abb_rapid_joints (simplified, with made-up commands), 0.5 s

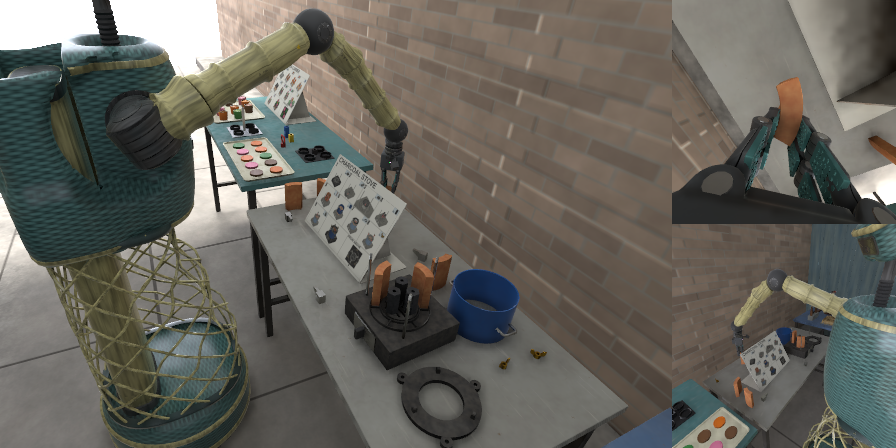R joints 116 -11 0 74 8 -41 139, 890 -87 153, 0 0 -100, -71 71 0, 23. Torso joints 706. Base. Camera 15 -1231 892, 41 73 -54, 88 -47 3
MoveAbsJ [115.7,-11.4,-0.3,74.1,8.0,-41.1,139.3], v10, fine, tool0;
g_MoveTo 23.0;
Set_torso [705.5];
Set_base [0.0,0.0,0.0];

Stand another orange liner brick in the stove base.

MoveAbsJ [128.5,-6.1,1.6,85.1,4.1,-43.2,127.9], v300, fine, tool0;
g_MoveTo 10.9;
